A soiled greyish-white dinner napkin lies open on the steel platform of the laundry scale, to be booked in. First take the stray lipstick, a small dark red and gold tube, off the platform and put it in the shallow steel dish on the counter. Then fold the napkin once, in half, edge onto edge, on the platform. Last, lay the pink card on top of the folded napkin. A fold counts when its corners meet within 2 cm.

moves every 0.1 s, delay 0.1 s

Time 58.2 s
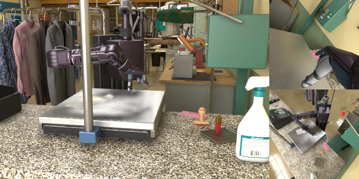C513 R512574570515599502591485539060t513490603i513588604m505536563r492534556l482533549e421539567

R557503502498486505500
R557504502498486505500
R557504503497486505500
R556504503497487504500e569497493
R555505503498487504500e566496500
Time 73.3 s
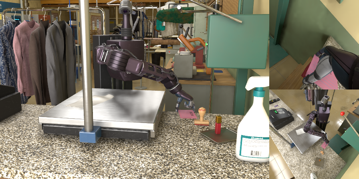C513 R564608589501600500600499495049t513496605i513579605m505537557r492534551l482533546e484542561

Ri500488501r500500498l500500498
hold
Rm500500498r500500498l500501498
R500500501
R499501502
Rm500501499r499501499l500501499
hold
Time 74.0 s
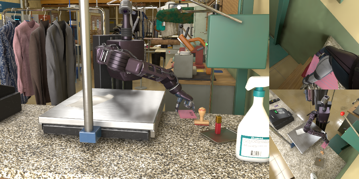C513 R564608589501600500600499495049t513496605i512579605m505537553r491534548l482535543e484542561

hold
R501495501
R500489499m500500499r500501499
R498480497
R495471494
R492461490
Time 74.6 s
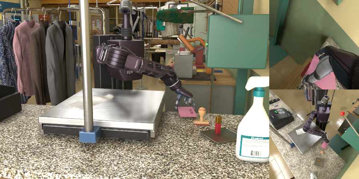C513 R563602588501600500600499495049t513497605i512579605m505538553r491535547l482535543e483539561

R489455487e481465500
R487452485500500501500
R484455485
R476462488500501500500
R467474491500502500500
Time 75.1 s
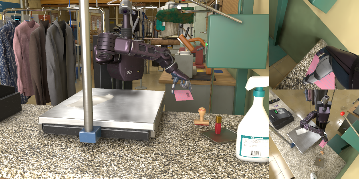C513 R554578580500600500600500494049t513497605i512579605m505538552r491535547l482535543e468522560

R457485493500503500500
R450494496500504501500
R447499498500505501500e446502505
R447501498500505501500e444504509
R447501498500505501500
